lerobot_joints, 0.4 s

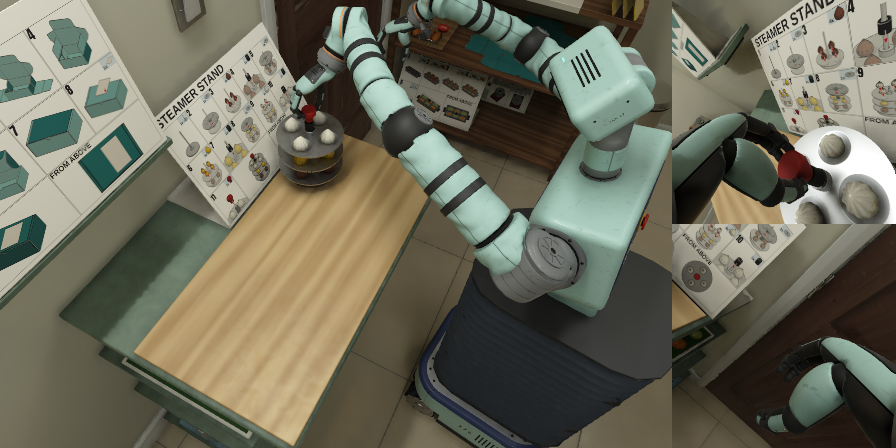R joints 81 57 -34 89 95 -106 66, 643 -230 1026, 0 0 -100, 99 13 0, 43, tips 13 12 104, 20 67 105, 5 68 106. L joints 125 22 -98 38 134 -132 152, 664 102 1059, 0 0 -100, -34 -94 0, 28, tips 12 -19 104, 20 -60 105, 6 -59 104. Torso joints 167. Base. Camera 125 767 1795, 33 -49 -81, -81 -58 1
{"right_j1.pos": 81.4, "right_j2.pos": 57.2, "right_j3.pos": -34.1, "right_j4.pos": 88.7, "right_j5.pos": 95.3, "right_j6.pos": -106.1, "right_j7.pos": 65.9, "right_grip.pos": 54, "right_thumb_x.pos": 13.0, "right_thumb_y.pos": 11.6, "right_thumb_z.pos": 104.4, "right_index_x.pos": 20.1, "right_index_y.pos": 67.2, "right_index_z.pos": 105.1, "right_middle_x.pos": 5.3, "right_middle_y.pos": 67.5, "right_middle_z.pos": 105.7, "left_j1.pos": 125.5, "left_j2.pos": 22.5, "left_j3.pos": -98.1, "left_j4.pos": 38.2, "left_j5.pos": 134.5, "left_j6.pos": -131.9, "left_j7.pos": 152.0, "left_grip.pos": 34, "left_thumb_x.pos": 12.5, "left_thumb_y.pos": -19.4, "left_thumb_z.pos": 103.8, "left_index_x.pos": 20.1, "left_index_y.pos": -59.7, "left_index_z.pos": 104.8, "left_middle_x.pos": 5.6, "left_middle_y.pos": -59.4, "left_middle_z.pos": 103.9, "t1.pos": 167.2, "forward.pos": 0.0, "left.pos": 0.0, "turn_left.pos": 0.0}

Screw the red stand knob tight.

{"right_j1.pos": 81.5, "right_j2.pos": 57.1, "right_j3.pos": -34.1, "right_j4.pos": 88.5, "right_j5.pos": 95.2, "right_j6.pos": -106.1, "right_j7.pos": 65.8, "right_grip.pos": 54, "right_thumb_x.pos": 13.1, "right_thumb_y.pos": 11.3, "right_thumb_z.pos": 104.4, "right_index_x.pos": 20.1, "right_index_y.pos": 67.3, "right_index_z.pos": 105.1, "right_middle_x.pos": 5.2, "right_middle_y.pos": 66.8, "right_middle_z.pos": 105.6, "left_j1.pos": 122.6, "left_j2.pos": 37.2, "left_j3.pos": -88.7, "left_j4.pos": 63.5, "left_j5.pos": 115.4, "left_j6.pos": -114.2, "left_j7.pos": 127.9, "left_grip.pos": 15, "left_thumb_x.pos": 13.3, "left_thumb_y.pos": -31.8, "left_thumb_z.pos": 101.0, "left_index_x.pos": 19.7, "left_index_y.pos": -53.9, "left_index_z.pos": 103.7, "left_middle_x.pos": 5.5, "left_middle_y.pos": -54.8, "left_middle_z.pos": 102.9, "t1.pos": 167.2, "forward.pos": 0.0, "left.pos": 0.0, "turn_left.pos": 0.0}
